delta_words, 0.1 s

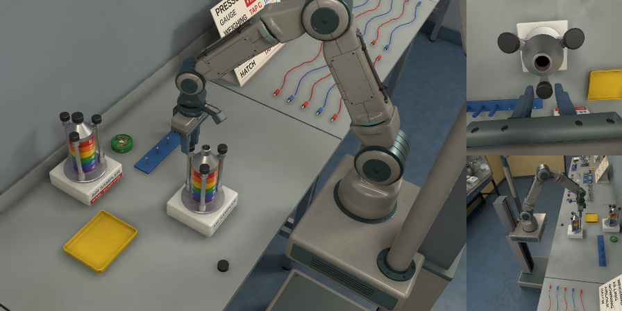R -33 1008 1030, 0 100 0, -49 0 -87, 34. Base. Camera 1249, 6 71 70, 100 -8 0

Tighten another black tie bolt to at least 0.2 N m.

R down 1 ccw 5 close 2 B500500500
